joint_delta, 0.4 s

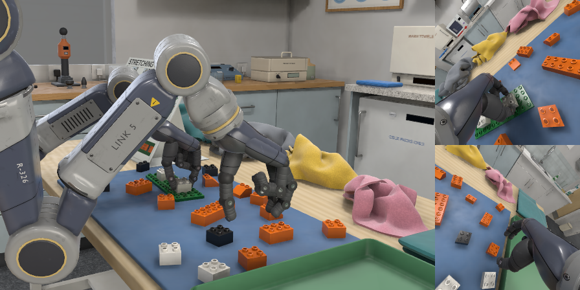R joints -14 20 35 124 -3 -104 -16, 431 -279 98, 0 0 -100, 99 -14 0, 52, tips 15 13 124, 24 80 125, 6 80 125, -10 40 66, -21 39 60. L joints -7 19 -18 104 -7 -87 20, 491 68 35, 2 0 -100, -100 7 -2, 11, tips 15 -29 125, 15 -63 126, 7 -45 63, -10 -43 56, -23 -42 51. Torso joints 534. Base. Camera 43 -829 338, 50 84 -22, 86 -51 2

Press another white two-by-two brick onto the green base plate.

R500502499498499500500501t500500500i500500500m500499500r500500500l501500500 L501492500491499515500489t502478493i504522492m500500500r500500500l501500500 B500500500
